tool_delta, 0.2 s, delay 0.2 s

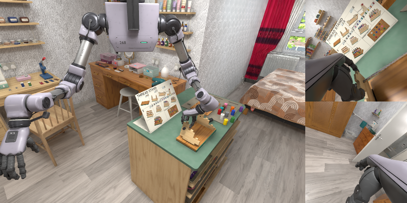R -461 501 403, 0 100 0, 13 0 -99, 96, tips 15 -12 123, 26 105 124, 5 106 125, -16 106 122, -40 102 103. L 232 643 832, -19 97 -18, 80 5 -59, 29, tips 15 -15 124, 23 -72 126, 5 -45 63, -12 -43 55, -28 -40 51. Base. Camera 1510, 1 49 87, 100 -2 0

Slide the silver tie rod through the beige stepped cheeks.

R500500500t500500500 L501499503500500499485t502485498i499512497m500500500r500501500l500500500
